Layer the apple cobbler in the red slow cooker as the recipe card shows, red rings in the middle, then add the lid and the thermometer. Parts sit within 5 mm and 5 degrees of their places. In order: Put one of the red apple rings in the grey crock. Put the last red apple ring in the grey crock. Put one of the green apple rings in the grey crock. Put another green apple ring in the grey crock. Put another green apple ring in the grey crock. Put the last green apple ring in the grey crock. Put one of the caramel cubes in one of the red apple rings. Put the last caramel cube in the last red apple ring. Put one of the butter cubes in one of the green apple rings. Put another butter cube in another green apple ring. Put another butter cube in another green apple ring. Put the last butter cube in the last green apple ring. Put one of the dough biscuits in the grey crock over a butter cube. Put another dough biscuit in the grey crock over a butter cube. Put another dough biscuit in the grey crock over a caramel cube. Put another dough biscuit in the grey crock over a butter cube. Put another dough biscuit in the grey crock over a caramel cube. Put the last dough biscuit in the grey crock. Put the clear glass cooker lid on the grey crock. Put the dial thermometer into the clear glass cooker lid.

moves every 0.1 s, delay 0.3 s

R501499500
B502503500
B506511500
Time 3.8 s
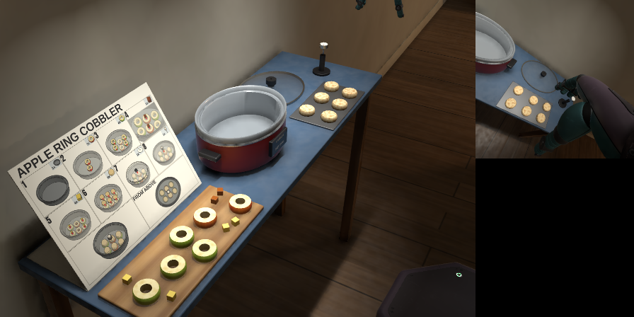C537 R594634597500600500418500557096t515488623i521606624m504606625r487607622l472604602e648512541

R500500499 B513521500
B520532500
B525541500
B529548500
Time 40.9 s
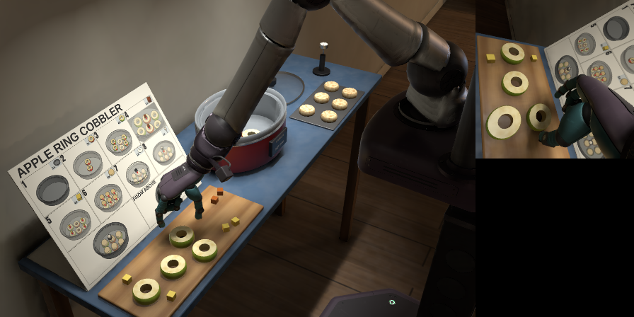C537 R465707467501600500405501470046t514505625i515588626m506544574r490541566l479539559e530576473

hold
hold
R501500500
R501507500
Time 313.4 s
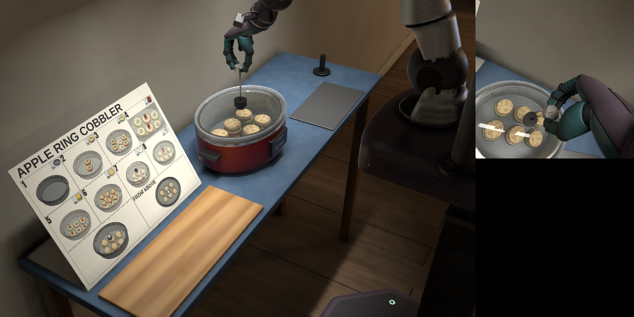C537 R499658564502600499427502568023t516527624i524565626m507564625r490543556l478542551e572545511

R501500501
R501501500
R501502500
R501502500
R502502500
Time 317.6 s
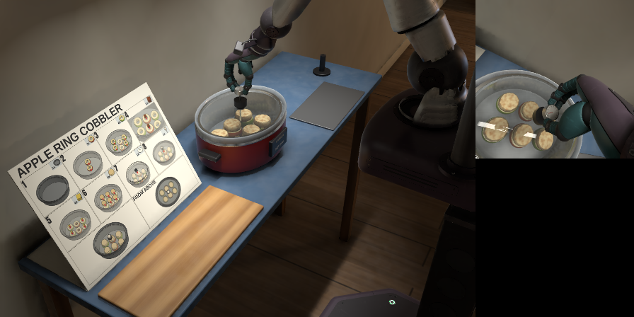C537 R499676565502600499427502568023t516527624i523565625m507564625r490543556l478542551e558552513

hold
hold
hold
R501500500t499509498m500496499
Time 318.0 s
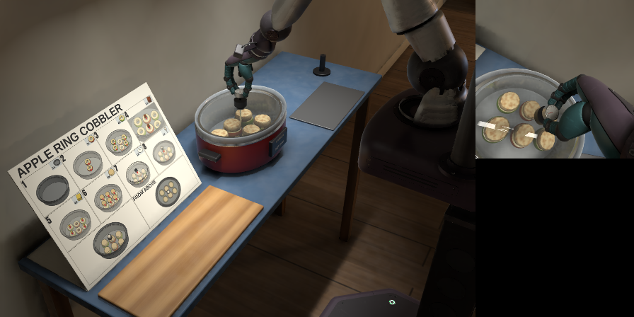C537 R499678565503600499427502568023t516527624i523565625m507564625r490543556l478542551e556553514

R501503500
R501505499
R502506499
R502505499
R501505500
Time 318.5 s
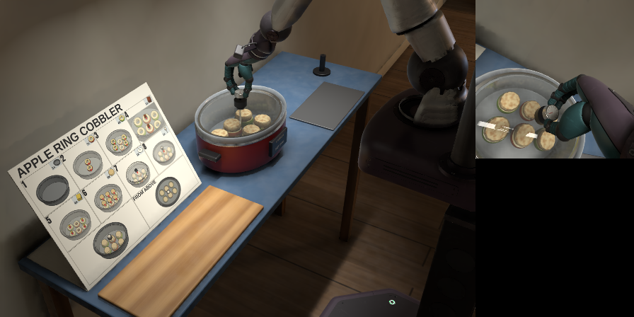C537 R499678565502600499427502568023t514527624i523564625m507565626r490543556l478542551e556553514

R501504500t502510498
R501503499
R501503499
hold
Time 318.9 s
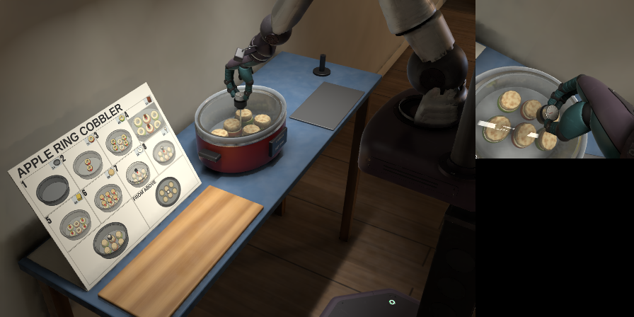C537 R499680565503600499427502568023t515527624i523564625m507565626r490543556l478542551e554554514

R502502499
R501499500
hold
hold
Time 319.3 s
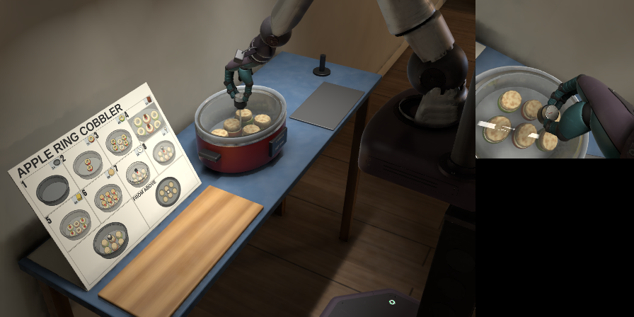C537 R499681564502600499427502568023t515527624i523564625m506564625r490543556l478542551e553555513

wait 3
Rt501507498i500496499m500497499
R502500499t500502500i500499500m500499500
Rt500499500i500501500m500501500
Rt500497500i499504500m500504500
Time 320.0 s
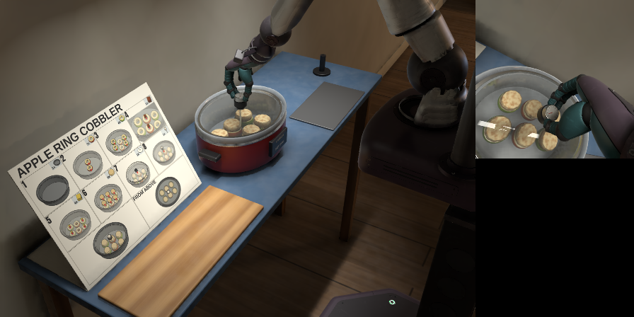C537 R499681564503600499427502568023t515526624i523564625m506564626r490543556l478542551e554555514

Rt500495500i500506500m500507500
Rt500483500i500519500m500520500r500499502l500499501
R501499500t500473500i500527500m500526500r500498506l501498505
Rt500472499i500532498m500532499r500499504l500498504
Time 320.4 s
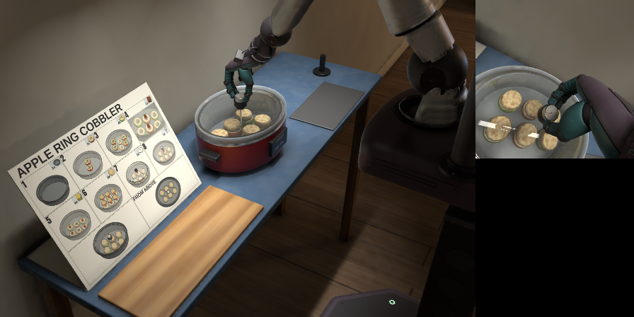C537 R499681564502600499427502568030t515523624i523568626m506568626r490543556l478542551e554555513

Rt500479498m500522499r500497504l501499506
Rr500498504
Ri500503500l501499504
Rl500500502
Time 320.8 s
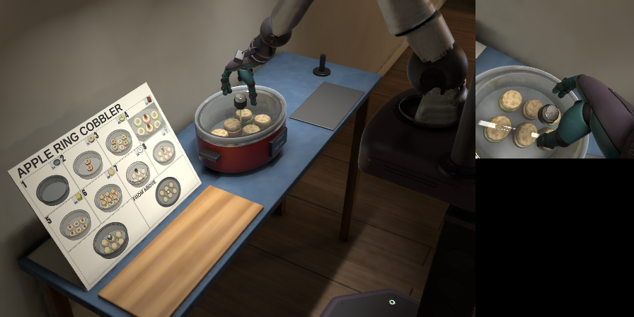C537 R499681564502600499427502568096t515492624i523603624m507603625r490541561l478540556e554554513

Rr500501501l500500501
Rr500501501
Rr500501501
Rr500500501
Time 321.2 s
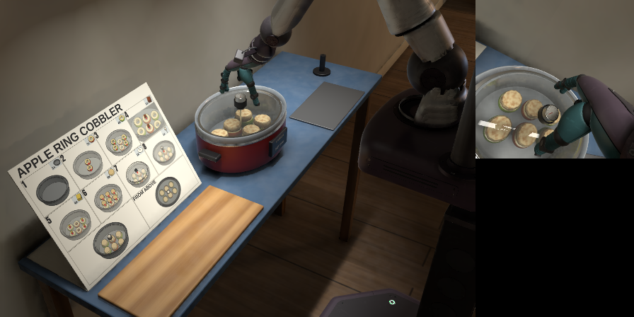C537 R499681564502600499427502568096t515488623i524606624m507606625r490540565l479539560e554554513

Rr500500501
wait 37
R502490500
R503479500501500501500
R504467499501500502500
R506458498
R509453496
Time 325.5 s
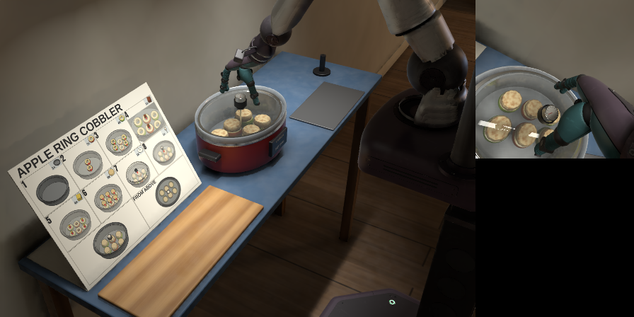C537 R499679564502600499427502568096t515488623i524606624m507606625r490540566l479539560e555553513

R514451495500500501500
R523455490
R532461486
R540468482
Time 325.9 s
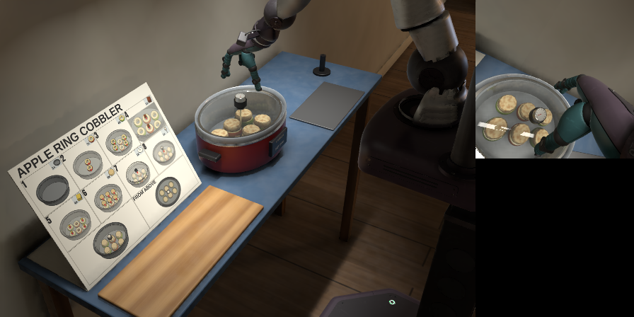C537 R501665563501600500427500568096t515488623i524606624m507606625r490540566l479539560e567546510

R544473480
R547478479
R549481479500500500500
R550483477
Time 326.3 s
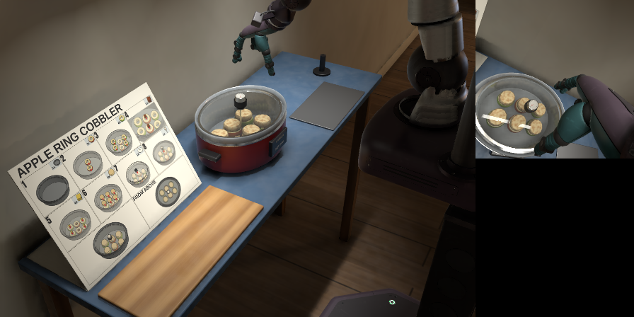C537 R512654559500600500427500568096t515488623i524606624m507606625r490540566l479539560e584540503

R549485476
R547485476
R542486478
R536487482
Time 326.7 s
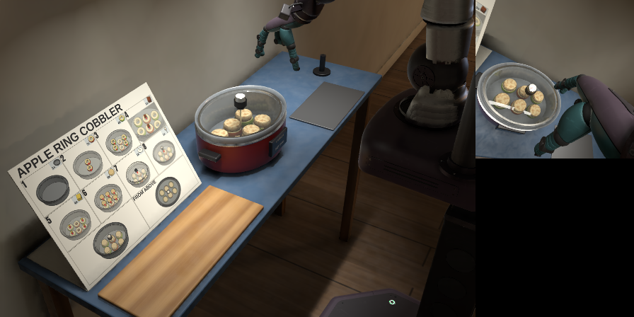C537 R527648552500600501427499568096t515488623i524606624m507606625r490540566l479539560e599538492

R528490485
R519493490
hold
hold
